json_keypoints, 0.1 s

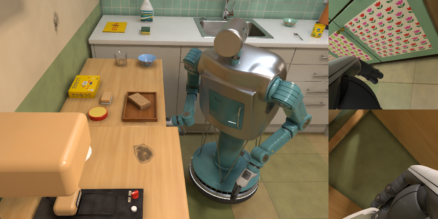R 362 -327 561, 33 -43 -84, 50 -67 54, 2, tips 13 34 125, 25 51 126, 6 52 125. L 290 220 448, 0 0 -100, -100 0 0, 96, tips 15 12 123, 21 -106 124, 4 -106 125. Camera 1169 469 1519, -61 -54 -58, -68 73 3
{"right": {"points": [322.5, -275.3, 662.2, 356.0, -319.9, 555.4, 367.2, -335.0, 567.6], "thumb": [12.7, 33.8, 125.2], "index": [24.6, 50.6, 125.8], "middle": [6.4, 51.6, 125.3]}, "left": {"points": [290.3, 220.0, 568.2, 232.1, 220.1, 448.3, 348.1, 220.0, 448.1], "thumb": [15.2, 11.9, 123.1], "index": [21.2, -105.6, 124.3], "middle": [4.1, -106.2, 125.3]}}

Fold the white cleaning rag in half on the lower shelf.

{"right": {"points": [313.9, -279.5, 682.1, 349.6, -326.3, 577.1, 359.6, -339.5, 588.3], "thumb": [16.0, 49.7, 120.4], "index": [22.4, 43.4, 122.8], "middle": [5.7, 46.2, 122.5]}}
